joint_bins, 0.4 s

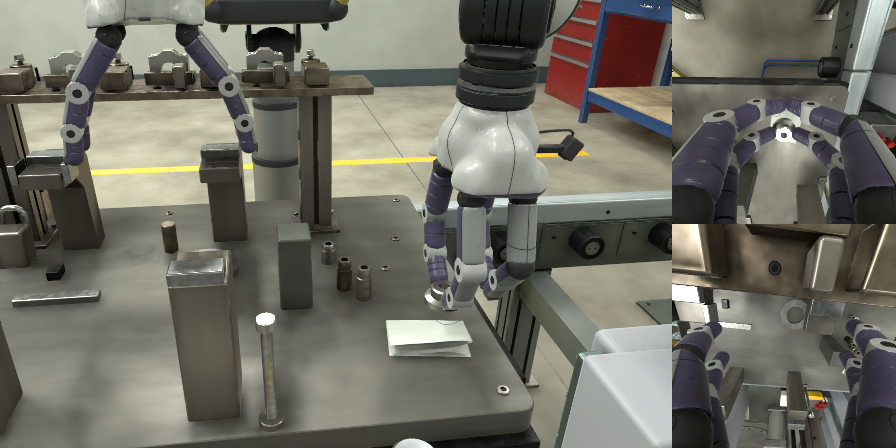R joints 88 33 -80 95 88 -98 -32, 720 -207 332, 0 0 -100, -7 100 0, 202, tips 29 -117 235, 29 116 235, -29 116 235, -29 -116 235. L joints 85 8 -91 39 -91 86 28, 942 177 188, -2 -1 -100, 100 -5 -2, 0, tips 30 15 229, 29 -9 227, -29 -26 233, -29 27 233. Torso joints 495. Camera 1518 -96 572, -88 15 -44, 17 99 0

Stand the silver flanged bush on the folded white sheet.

128 128 128 128 128 128 128 255 128 128 128 128 128 128 128 128 128 128 128 128 125 124 128 119 127 125 123 0 128 128 128 128 128 128 128 128 128 128 128 128 128
